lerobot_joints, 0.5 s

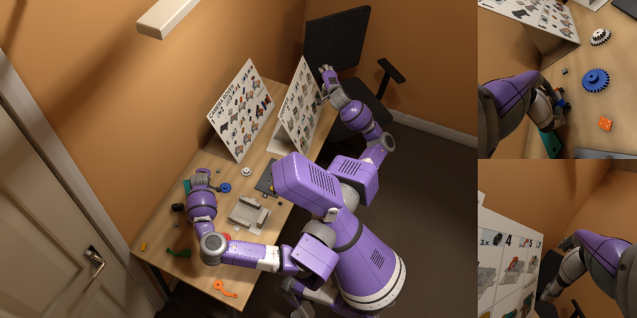R joints 17 71 57 120 27 -82 45, 447 -599 239, 42 -49 -77, 50 -58 64, 96, tips 15 -12 123, 21 106 124, 4 106 125, -13 107 122. L joints 133 34 -99 82 97 -48 -17, 647 68 26, 14 9 -99, -49 87 1, 4, tips 18 -32 107, 19 -59 107, 7 -44 66, -10 -42 59. Torso joints 264. Base. Camera -19 699 1495, 34 -47 -82, -82 -57 -2
{"right_j1.pos": 17.4, "right_j2.pos": 71.4, "right_j3.pos": 56.9, "right_j4.pos": 119.9, "right_j5.pos": 26.6, "right_j6.pos": -82.0, "right_j7.pos": 45.1, "right_grip.pos": 100, "right_thumb_x.pos": 15.0, "right_thumb_y.pos": -12.1, "right_thumb_z.pos": 123.0, "right_index_x.pos": 21.1, "right_index_y.pos": 105.7, "right_index_z.pos": 124.2, "right_middle_x.pos": 4.0, "right_middle_y.pos": 106.4, "right_middle_z.pos": 125.3, "right_ring_x.pos": -12.5, "right_ring_y.pos": 106.8, "right_ring_z.pos": 121.6, "left_j1.pos": 133.2, "left_j2.pos": 33.9, "left_j3.pos": -99.1, "left_j4.pos": 82.2, "left_j5.pos": 97.2, "left_j6.pos": -48.1, "left_j7.pos": -16.8, "left_grip.pos": 4, "left_thumb_x.pos": 17.9, "left_thumb_y.pos": -32.4, "left_thumb_z.pos": 106.9, "left_index_x.pos": 18.8, "left_index_y.pos": -58.9, "left_index_z.pos": 107.1, "left_middle_x.pos": 6.7, "left_middle_y.pos": -44.0, "left_middle_z.pos": 65.9, "left_ring_x.pos": -10.1, "left_ring_y.pos": -41.8, "left_ring_z.pos": 59.0, "t1.pos": 264.1, "forward.pos": 0.0, "left.pos": 0.0, "turn_left.pos": 0.0}

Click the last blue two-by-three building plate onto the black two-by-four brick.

{"right_j1.pos": 17.4, "right_j2.pos": 71.4, "right_j3.pos": 56.9, "right_j4.pos": 119.9, "right_j5.pos": 26.6, "right_j6.pos": -82.0, "right_j7.pos": 45.2, "right_grip.pos": 100, "right_thumb_x.pos": 14.9, "right_thumb_y.pos": -12.0, "right_thumb_z.pos": 123.1, "right_index_x.pos": 21.1, "right_index_y.pos": 105.6, "right_index_z.pos": 124.3, "right_middle_x.pos": 3.9, "right_middle_y.pos": 106.3, "right_middle_z.pos": 125.3, "right_ring_x.pos": -12.6, "right_ring_y.pos": 106.7, "right_ring_z.pos": 121.6, "left_j1.pos": 132.2, "left_j2.pos": 33.1, "left_j3.pos": -98.0, "left_j4.pos": 79.5, "left_j5.pos": 100.0, "left_j6.pos": -49.7, "left_j7.pos": -19.8, "left_grip.pos": 1, "left_thumb_x.pos": 17.8, "left_thumb_y.pos": -34.5, "left_thumb_z.pos": 105.8, "left_index_x.pos": 19.2, "left_index_y.pos": -55.9, "left_index_z.pos": 105.6, "left_middle_x.pos": 6.7, "left_middle_y.pos": -44.0, "left_middle_z.pos": 66.0, "left_ring_x.pos": -10.1, "left_ring_y.pos": -41.8, "left_ring_z.pos": 59.1, "t1.pos": 264.1, "forward.pos": 0.0, "left.pos": 0.0, "turn_left.pos": 0.0}
